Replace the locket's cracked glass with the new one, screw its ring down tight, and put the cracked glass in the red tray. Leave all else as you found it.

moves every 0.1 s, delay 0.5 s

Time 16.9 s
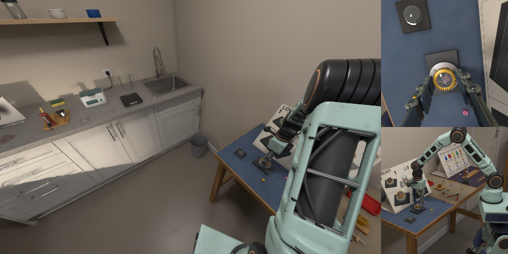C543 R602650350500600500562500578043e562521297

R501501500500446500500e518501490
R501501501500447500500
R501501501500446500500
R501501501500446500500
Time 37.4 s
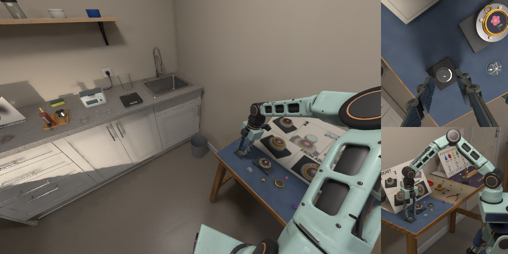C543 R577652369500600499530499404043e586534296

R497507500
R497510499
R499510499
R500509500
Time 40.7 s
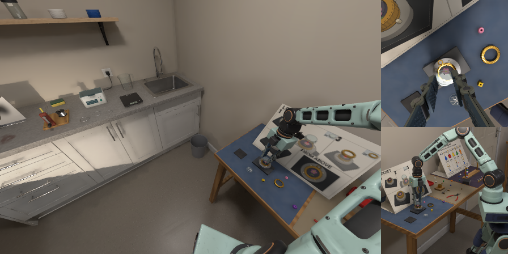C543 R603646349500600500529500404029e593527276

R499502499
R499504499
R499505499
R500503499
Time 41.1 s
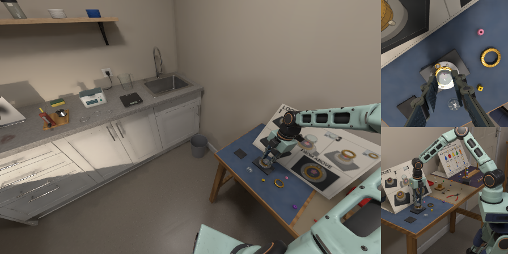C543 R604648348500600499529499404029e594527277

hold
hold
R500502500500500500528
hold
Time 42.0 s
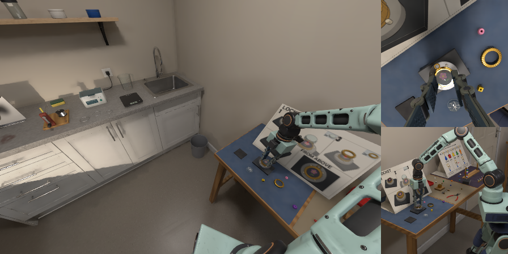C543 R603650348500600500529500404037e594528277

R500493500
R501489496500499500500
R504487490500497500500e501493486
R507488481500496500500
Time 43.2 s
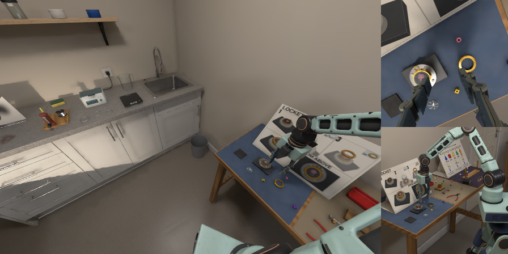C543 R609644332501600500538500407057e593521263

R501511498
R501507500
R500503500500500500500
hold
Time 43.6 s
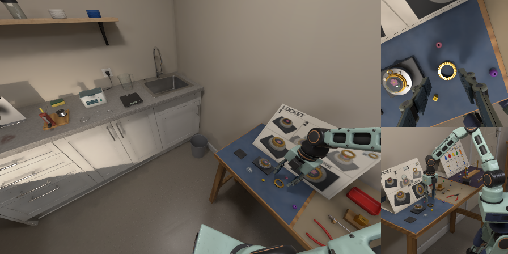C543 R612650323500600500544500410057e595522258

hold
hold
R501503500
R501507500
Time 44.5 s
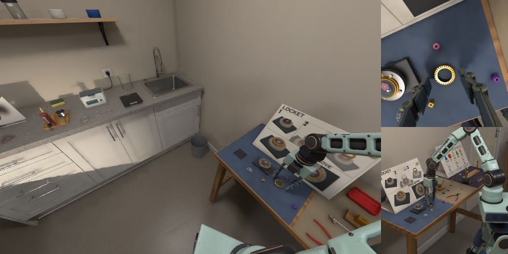C543 R613655322500600500546500411057e597524260

R500501500
hold
hold
R500500500500500500478
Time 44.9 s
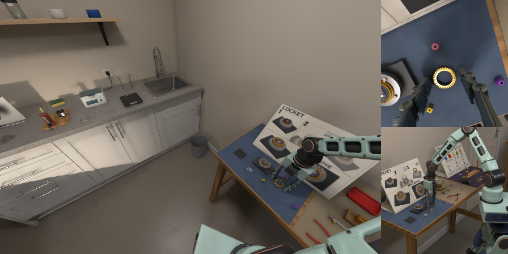C543 R612659322500600500546500411057e599525262

hold
hold
hold
hold
hold
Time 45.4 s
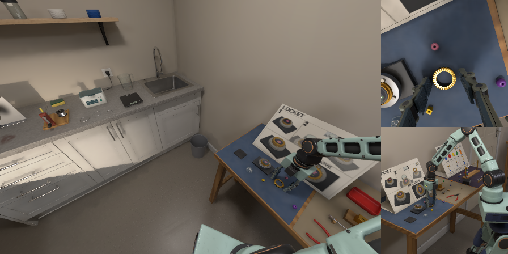C543 R612659322500600500546500411057e599526262

R501497500
R501492500
R501485501500496500500
R499478503500490500500
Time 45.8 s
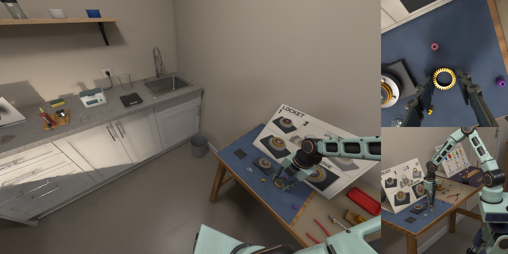C543 R612659322500600500546500411044e599526262

R497472508499485500500
R493470517499484501500
R489475528500484501500
R487486538500484500500
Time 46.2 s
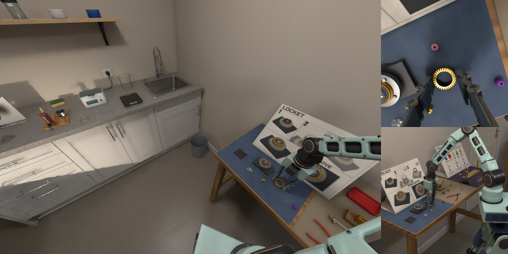C543 R613657322501600500546500411044e597524260

R486495540500483500500
R487501537500483500500
R490504528501484500500
R492507521501484500500
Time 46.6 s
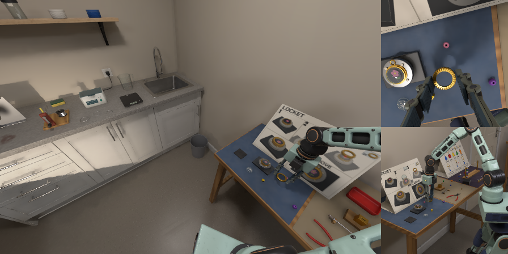C543 R611645328500600500564500423044e595522259

R496508512501488500500
R498509505
R500506500500499500500
R500503499
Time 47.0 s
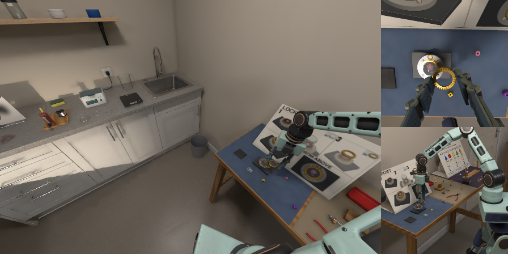C543 R605643344500600499582499442044e598528270

hold
hold
hold
R500502500
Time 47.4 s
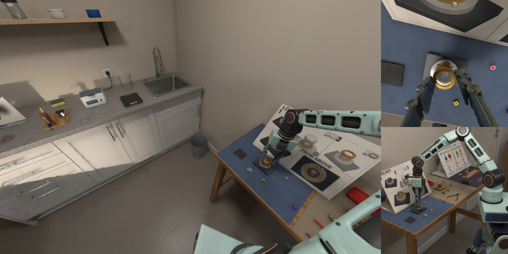C543 R603646349500600500589500454044e600531273

R500504500
R500506499
R499506499
R499505500
R500505501
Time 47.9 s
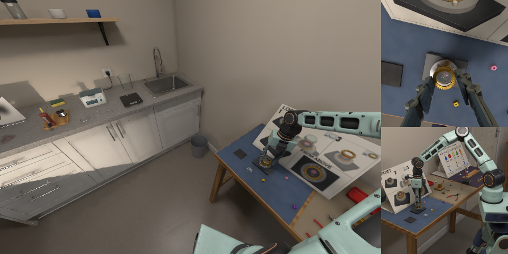C543 R603647349500600499589500454044e600532273

hold
R500502500501500499500
hold
hold
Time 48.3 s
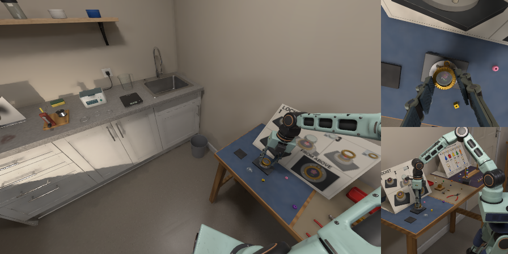C543 R603649349500600499589500454044e601533274

R501501501500513501500e500501501
R501501501500528501500
R500501501500541500500
R501501501500551500500
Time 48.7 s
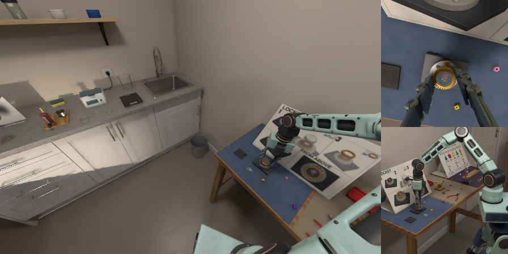C543 R603650349501600500589499454044e601532274

R501501500500554500500
R501501500500554499500
R501501500500554499500
R500501500500554500500
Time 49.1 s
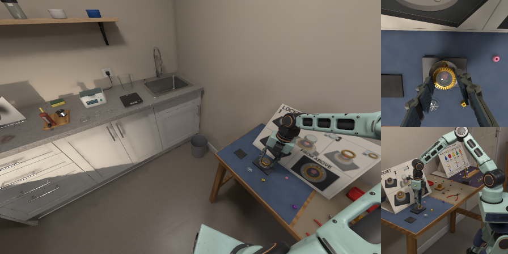C543 R603650348500600500566500425044e598530275

R501501500500554500500e486494508
R501501499499554500500
R501501499499555500500
R501501499499554500500
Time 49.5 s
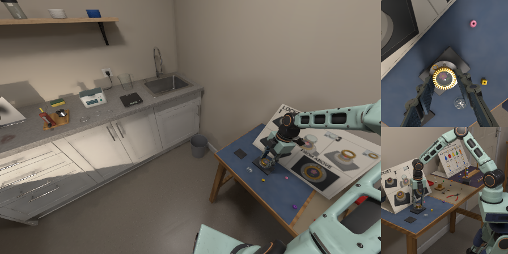C543 R603650348500600500490500401044e591526279

R501501499499554500500
R500501499499554500500
R500501498499555500500
R500501498500555500500
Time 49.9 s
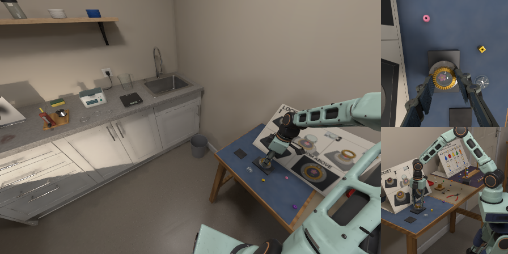C543 R602650348499600500420500440044e584523283

R500501498500554500500
R500501498499554501500
R500501499499554501500
R499501499500554500500e489499507
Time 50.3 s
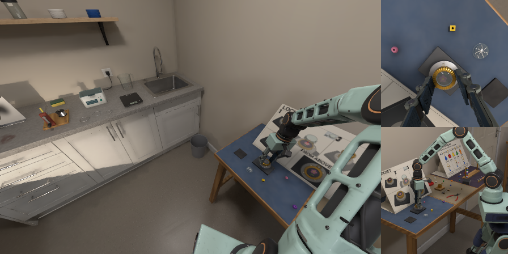C543 R602650348500600501402500518044e577521287

R499500499500554500500
R499500499500555500500
R499500499500554500500
R499500499500554500500
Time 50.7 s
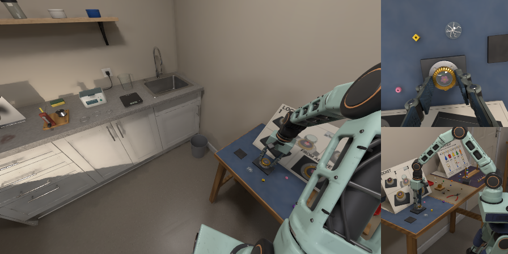C543 R602650349500600500446499584044e571521291

R499500499500554500500
R499500499500555500500
R499500500500554500500
R499500500500553500500
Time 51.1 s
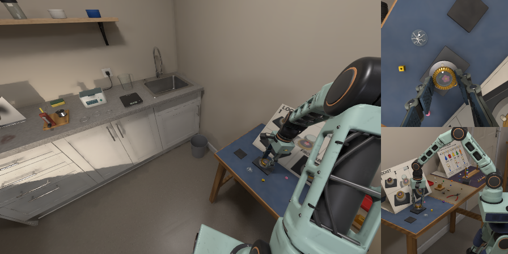C543 R602650349500600501526499597044e565521294

R499500500500554500500
R499500500500555500500
R500500500500554500500
R500500500500550500500
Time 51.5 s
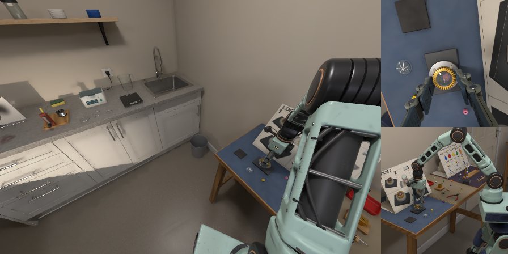C543 R603650349500600500588499547044e559522298

R500500500500531500500
hold
hold
hold
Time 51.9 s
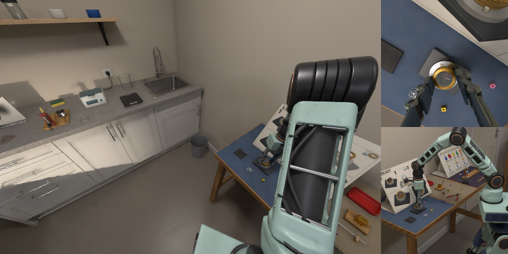C543 R603650349501600500594499467044e551523303

R501500500500500500514
R501500500500500500509
hold
hold
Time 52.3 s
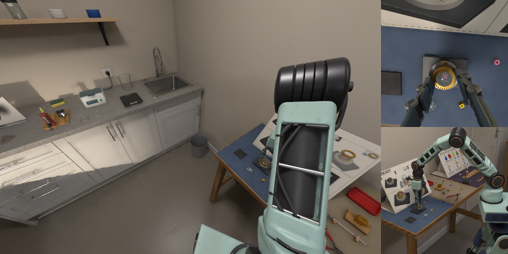C543 R603650348501600500582499442044e549524304

R500500501
hold
R500500500500488500500
R499499500500467500500e512495492
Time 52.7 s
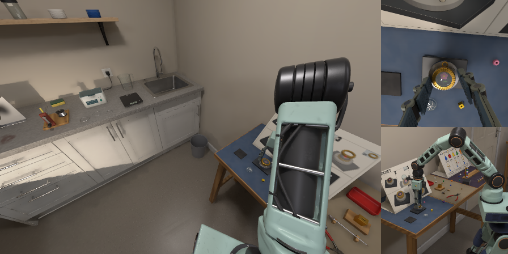C543 R603650348501600500582499442053e549524304

R500499499500452500500
R501500500500447500500
R500500500500447500500
R500500500500447500500
R500500500500448500500
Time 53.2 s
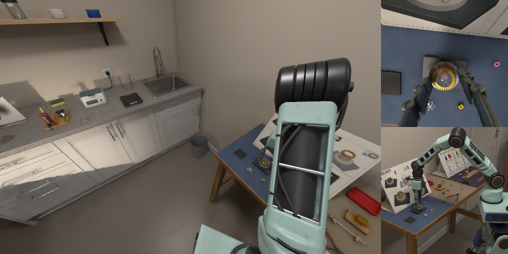C543 R603650349501600500589499454053e552523303

R500500501500447500500
R500500500500447500500
R500500499500448500500
R500500499500447500500
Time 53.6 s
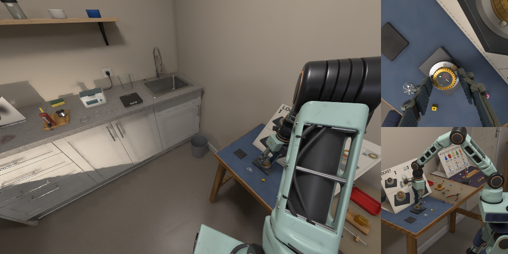C543 R603650349501600500595499531053e558522299

R500500500500447500500
R500500500500447500500
R500499500500448500500
R500499500500448500500e517501490
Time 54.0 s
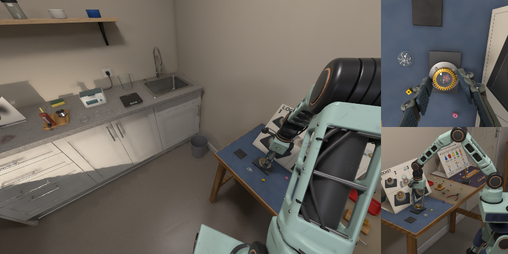C543 R602650349501600501544499590053e564521295

R500500500500447500500
R501501500500447500500
R500501500499448500500
R500500501499447500500
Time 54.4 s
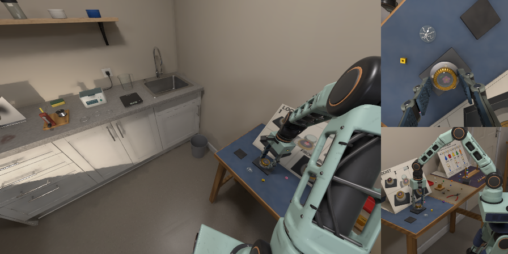C543 R601650348500600501465499594053e569520291

R500500500500448500500
R500500500500447500500
R499500500500448500500
R499500500500448501500
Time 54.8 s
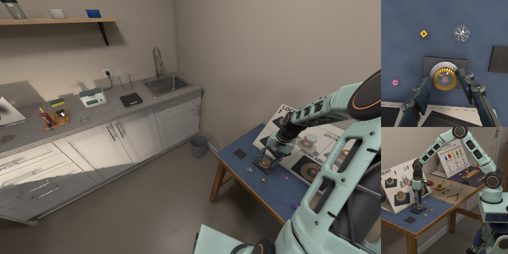C543 R602650348500600501408500540053e576521288

R500500499500447501500
R501500500500447500500
R500501500500448500500e517508490
R499501499500448500500
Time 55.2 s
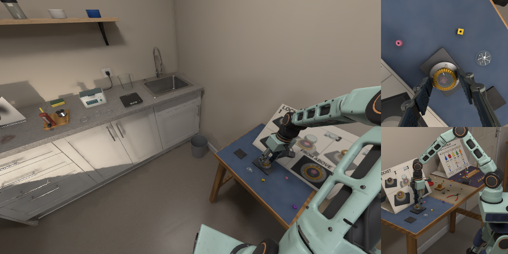C543 R602650347500600500408500462053e582523284

R500500500500448500500
R500500500500447500500
R501500501500448500500
R500500500500447500500
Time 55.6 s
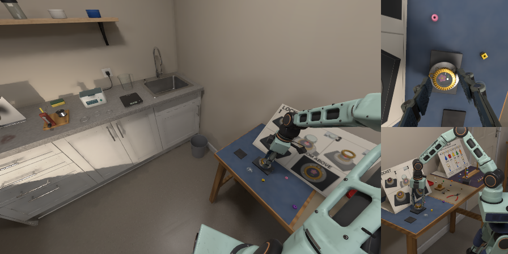C543 R603650348500600500463499407053e589526280

R500500500500447500500
R500501499500459500500
R500501500500481500500e509507495
hold
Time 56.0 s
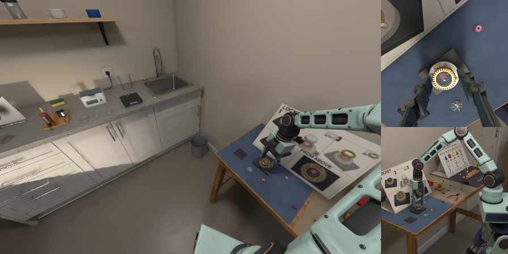C543 R603650348500600499541499409053e596529276

hold
hold
R500500500500500501482
hold
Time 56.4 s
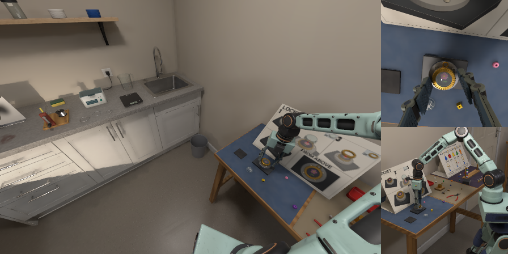C543 R603650349501600500589499454053e601533274

hold
hold
hold
hold
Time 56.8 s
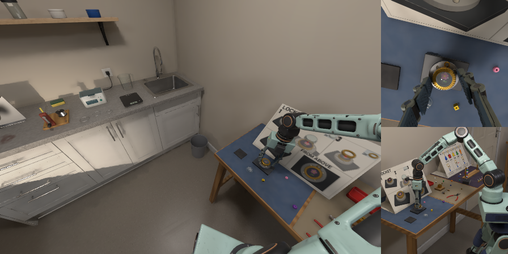C543 R603650349500600500589499455053e602533273

R500500500500508499500
R500500500500521499500
R501500500500534500500
R501500500500546500500
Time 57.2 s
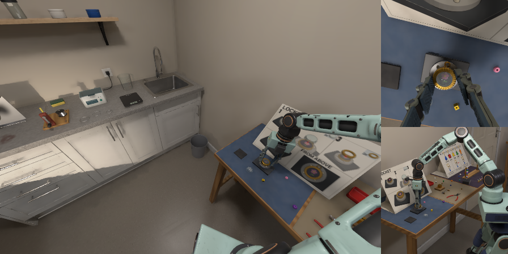C543 R603650349500600500589500455044e602533273

R501500500500552500500
R501500500500554500500
R501500500500555500500
R501500500499554499500
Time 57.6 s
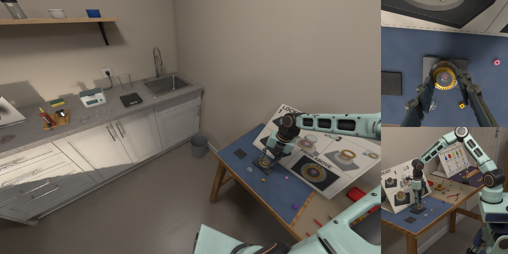C543 R603650348500600500572500431043e599531274

R501500499499554499500
R501500499500554500500
R501500499500554500500
R501500499499554500500
